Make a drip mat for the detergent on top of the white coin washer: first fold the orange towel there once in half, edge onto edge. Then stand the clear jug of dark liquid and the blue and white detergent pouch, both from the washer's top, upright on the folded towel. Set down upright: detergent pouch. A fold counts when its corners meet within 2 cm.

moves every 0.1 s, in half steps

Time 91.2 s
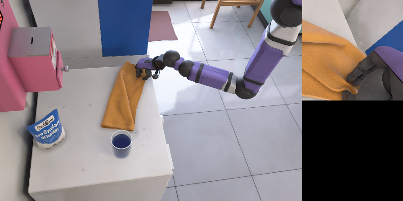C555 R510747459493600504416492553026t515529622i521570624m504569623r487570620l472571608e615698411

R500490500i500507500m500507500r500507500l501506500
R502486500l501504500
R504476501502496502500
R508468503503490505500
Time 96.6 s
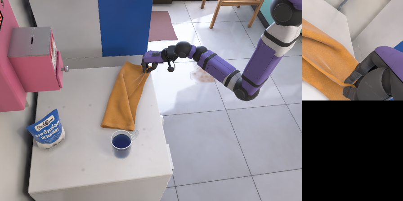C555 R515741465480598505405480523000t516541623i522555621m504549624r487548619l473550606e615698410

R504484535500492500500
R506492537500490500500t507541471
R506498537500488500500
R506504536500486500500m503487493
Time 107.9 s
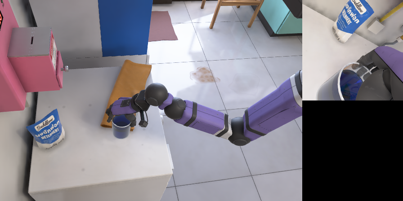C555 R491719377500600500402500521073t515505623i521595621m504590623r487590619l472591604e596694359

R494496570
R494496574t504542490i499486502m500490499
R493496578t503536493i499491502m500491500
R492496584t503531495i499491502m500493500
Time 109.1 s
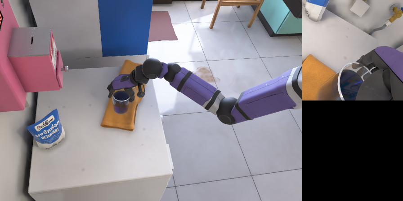C555 R488727410500600500402500521074t515505623i522597621m504591623r487590619l472591604e589689375

R500510500t504545488i499478503m501489499
hold
Rt504546488
hold
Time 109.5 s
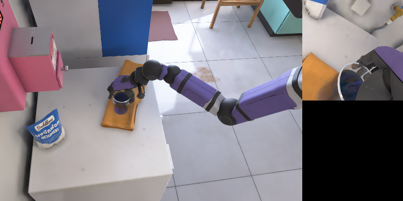C555 R488729410500600500402500521073t515505623i522596621m504590623r487590619l472591604e590690375

R500502500t502531495i499487502m500493500
Rt500508500i500497501m500498500
Rt500499500i500501500m500501500r500501500l500501500
Rt500498500i500502500m500503500r500503500l500502499
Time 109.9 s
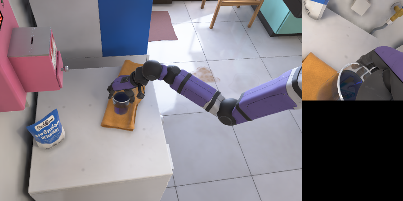C555 R488729410500600500402500521076t515502623i522597621m504590623r487590619l472591604e590690374

Rt500498500i500503499m500504500r500504500l500503499
Rt500495500i500504499m500506500r500506500l500505498
Rt500486499i500506498m500512500r500513500l500508496
Rt500489499i499505498l500508496
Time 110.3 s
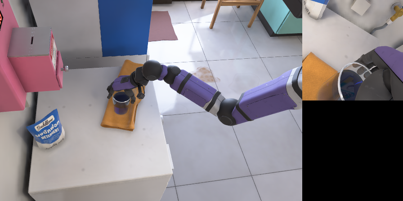C555 R488729410500600500402500521090t515495623i522602620m504598623r487599620l472597601e590690374

Rt500494499i499502499
hold
hold
hold
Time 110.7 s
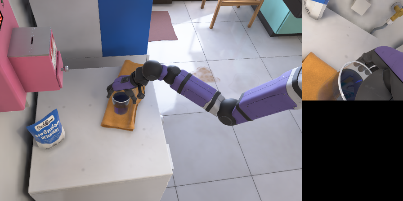C555 R488729410500600500402500521093t515489622i521604619m504605623r487606619l472602598e590690374

R500478500t500506500i500494502m500495499r500494500l500496502
R498454500t500513500i500489503m500489499r500488500l500492504
R494430499t500512500i500490503m500489500r500488500
R490424496498502502500t500511500m500488500r500489500l500495502
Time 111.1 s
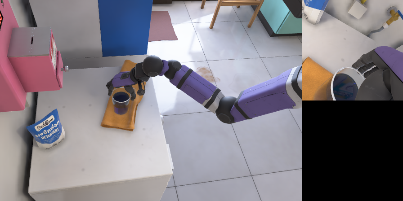C555 R488721410500600500402499521079t515500622i521595621m504595623r487595620l472595602e588688377

R481440491490508509500t500510500i500490501m500495500r500496500l500495502
R472466485483514515500t500503500i500492501m500495500r500496500l500496502
R467488478477518518500t500501500m500496500r500496500l500497502
R465494480474520520500t499500500r500496500l501496502
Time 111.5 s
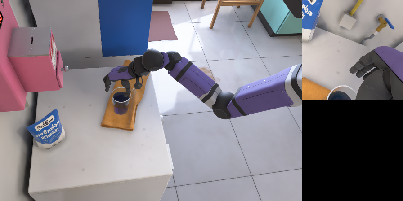C555 R483712407490599491405493530065t515507622i521586623m504587623r487588620l472590604e585687379

R465494482474520522500t500502500
R465494480474518522500i500499500
R463494478474518522500t500505500i500496500m500498500
R463494478474518522500t500501500i500499500m500499500
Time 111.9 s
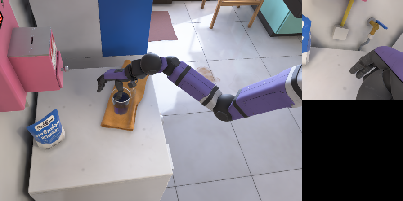C555 R475711402474593475411487544060t515510622i521584623m504585623r487586620l473587605e586688377

R463496478472518520500i500501500
R461496477472518520500
R459494477472518520500
R460496475472518520500
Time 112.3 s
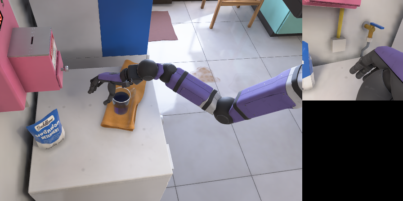C555 R466709397458582461419485557060t515510622i521585623m504585623r487586620l473587605e586688374

R460494475472518520500
R458494475472518520500
R456494472472518520500
R454496472472518520500
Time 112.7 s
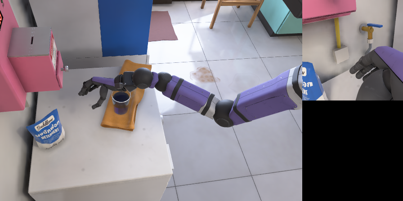C555 R457707391442566452429488570060t515510622i521585623m504585623r487586620l473587605e585688371

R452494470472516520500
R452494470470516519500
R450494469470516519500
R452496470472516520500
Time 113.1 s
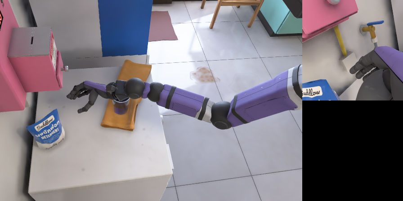C555 R447705385429547448438495579060t515510622i521585623m504585623r487586620l473587605e581687369

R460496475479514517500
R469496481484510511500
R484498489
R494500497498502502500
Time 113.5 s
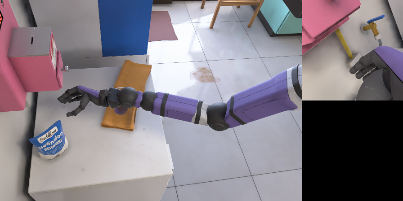C555 R440704380422534448444500583060t515510622i521585623m504585623r487586620l473587605e577685366

hold
hold
R515498492500496502500
R533500485501492504500
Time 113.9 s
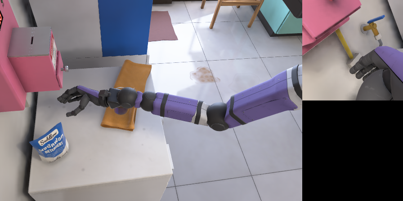C555 R440704380422534447444500583060t515510622i521585623m504585623r487586620l473587605e578686366

R551502476501488504500
R552500468501486504500
R520500463500482502500
R484500463498480498500
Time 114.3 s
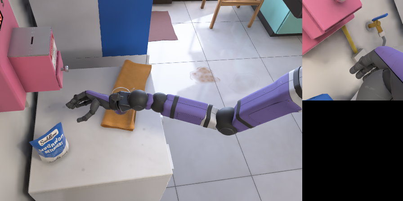C555 R449704375426533442438497578060t515510622i521585623m504585623r487586620l473587605e586690365

R460496475499482496500
R468498486499488496500
R485502495
R494500499500498498500
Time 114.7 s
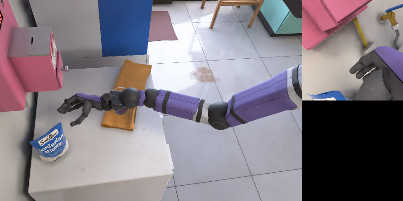C555 R443704369433534434429500571060t515510622i521585623m504585623r487586620l473587605e578686368

hold
hold
R488508488
R474518473
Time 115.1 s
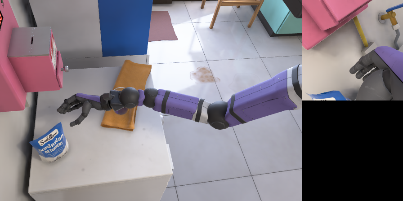C555 R443704369434534434429500571060t515510622i521585623m504585623r487586620l473587605e577685368

R466522462
R466524462
R466524462
R464522463
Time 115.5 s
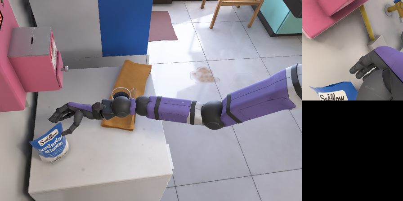C555 R436710361434534433429500571060t515510622i521585623m504585623r487586620l473587605e571682365

R467520466
R474518471
R485512483
hold
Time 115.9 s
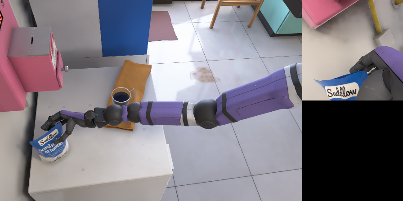C555 R430713355434534433429500571060t515510622i521585623m504585623r487586620l473587605e564677363

hold
hold
Rt500504500i500495500m500496500r500496500l500496501
Rt500512500i500487500m500488500r500489500l500489502
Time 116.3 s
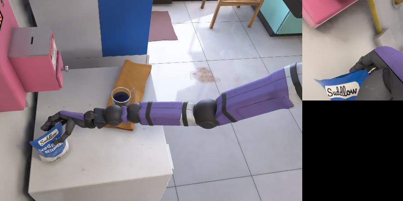C555 R430713355434534433429500571058t515511622i521584623m504584623r487585620l473586605e564677363

Rm500488500r500488500l500490502
Rt500508500i500488500m500488500r500488500l500492501
Rt500504500i500488500m500488500r500487500l500489501
Rt500503500i500488499m500488500r500487500l500484501
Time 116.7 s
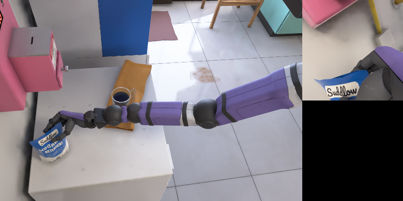C555 R430713355434534434429500571029t515521623i521565623m504566623r487568620l472570608e564677363

Rt500505500i500494500m500492500
Rt500513499i500496499m500494499r500492499l501495500
Rt500515499l501497500
Rt500503499
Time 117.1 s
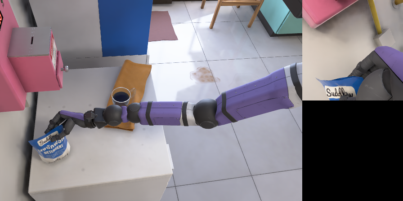C555 R430713355434534434429500571020t515525624i521559622m504562623r487562620l473561608e564677363

Rm500496499
Ri500501500
hold
Rt501513497i500503500r501496499l500498500
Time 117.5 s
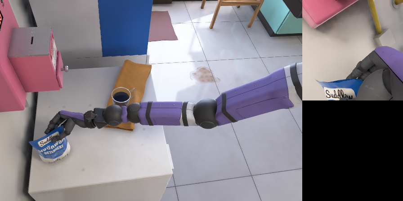C555 R430713355434534434429500571023t515521623i521560622m504560623r487561620l473560608e564677363

Rt502524493i500496499m501495498
Rt503533487i499490497m501492496
Rt503532487i499488497m501491496
Rm500491496
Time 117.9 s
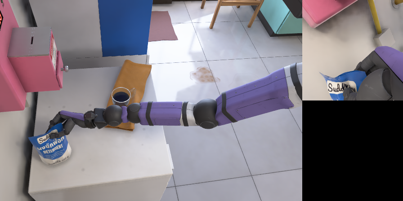C555 R430713355434534434429500571003t516539619i520555621m504558622r488560620l472559608e564677363

Ri500491497r500496500l500498500
Rt502520491i500490497m500490497r500494500l500497500
hold
Rt503521490m501490497r500494499l500497500
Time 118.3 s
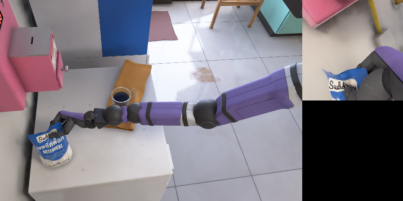C555 R430713355434534434429500571001t515540619i521555621m503556623r487557621l472556607e564677363

Rt503519492m501489497r500492499l500495499
Rt503517493i500492497m501490497
Rt502515495i500493498l500496499
Rt502512497i500495499m501493498r501494498
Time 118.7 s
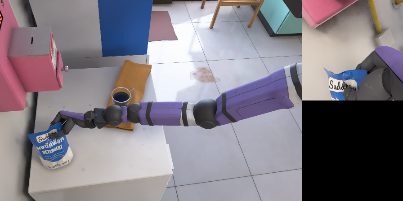C555 R430713355434534434429500571000t515538621i521554621m503553623r486553621l472551606e564677363

Rt501509498i499497499m501494498l500498500
Rt501508498i499498499m501494498
Rt500507498
Rt500506498i500499499m500495498
Rt499506499
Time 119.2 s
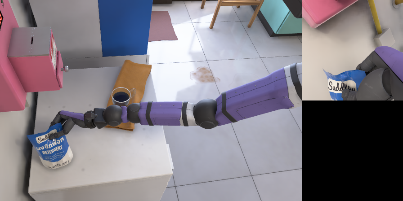C555 R430713355434534434429500571003t516536622i521554621m504553624r486553621l472550606e564677363

Rt499505499i501500500
Rm501496499
hold
Rt499506498
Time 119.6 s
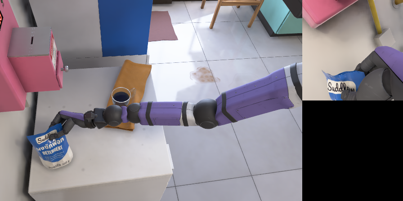C555 R430713355434534434429500571005t516534623i522555621m504553625r486553621l472550606e564677363

Rm500495498
R500490500
R500472500
R501454504
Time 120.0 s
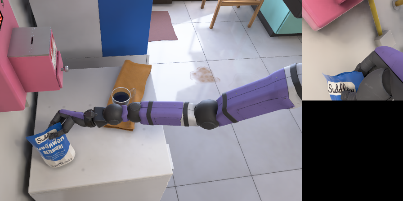C555 R430710355434534434429500571006t516533623i522555621m503553625r486552621l472550606e565678363

R502442512
R508446534502500502500
R517462558504502503500
R525480579504502503500
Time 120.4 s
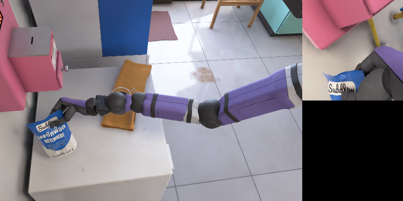C555 R433701364432535435430498571006t515533623i522555621m503553624r487552621l472550606e568680365

R531492591504502503500
R530496596506502503500
R531498594506502503500
R531496594506502503500r501496499
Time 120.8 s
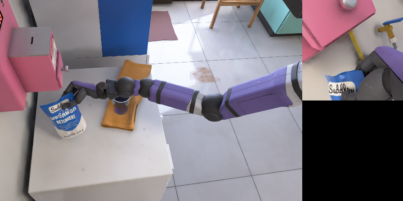C555 R439700383431536437431494572006t515533623i522555621m503552624r487552621l472550606e572681373

R530496596506502503500
R532496597504502503500
R533496595504502503500
R537498593506502503500
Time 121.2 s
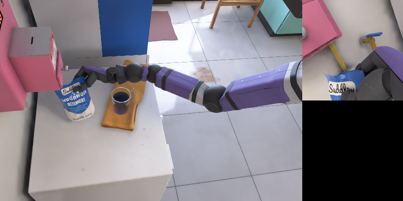C555 R446700403429537440433490573006t515533623i522555621m503552624r487551621l472550606e575680381

R542496590506504503500
R550498588506504503500
R559498581506502503500
R564498576506502503500
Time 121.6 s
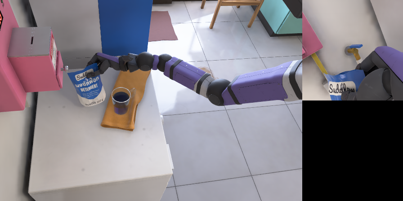C555 R456700421427538443435485574006t515533623i522555621m503552624r487551621l472550606e580680389

R571496571506502503500
R576496566506502503500
R578496564506502503500
R579498560504502503500
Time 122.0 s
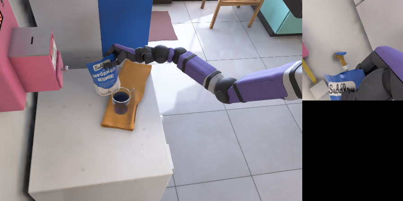C555 R472699434425539446436481575006t515533623i522555621m503552624r487551621l472550606e588682393

R581496560504502503500
R581496560506502503500
R581498560506502503500
R579498558506502503500
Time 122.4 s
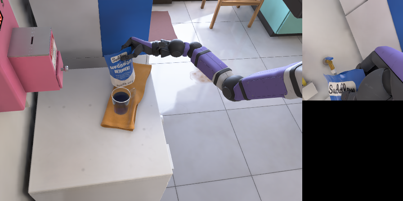C555 R488699447423539449438477575006t515533623i522555621m503552624r487551621l472550606e596683397

R577498558506502503500
R567504550504502503500
R552514539502502502500
R532524524
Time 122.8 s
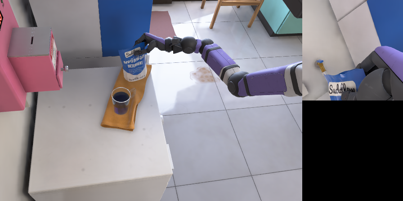C555 R501701456422539452440473576006t515533623i522555621m503552624r487551621l472550606e602682402

R516528513502500500500
R503524505
R500512502
hold
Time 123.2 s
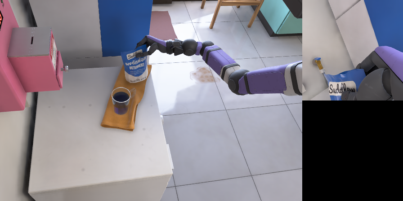C555 R502705457422539452440473575005t515533623i522555621m503552624r487550621l472550606e603681403

hold
hold
hold
R502502500503500509500
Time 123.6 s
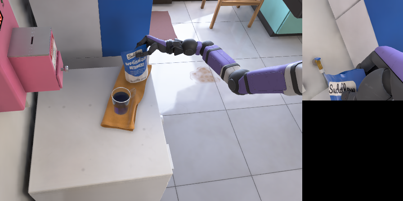C555 R502705458422539452440472575005t515533623i522555621m503552624r487550621l472550606e602681403

R502506502505500519500
R502510502505500521500
R501508504505500519500
R502512502502500512500
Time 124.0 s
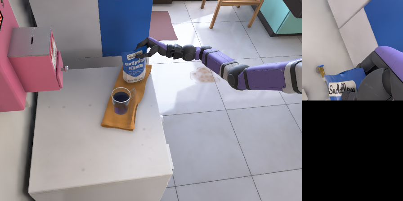C555 R503706458417530453445462574005t515533623i522555621m503552624r487550620l472550606e602679407

R502518502
R500518500
R500516500
R500510500
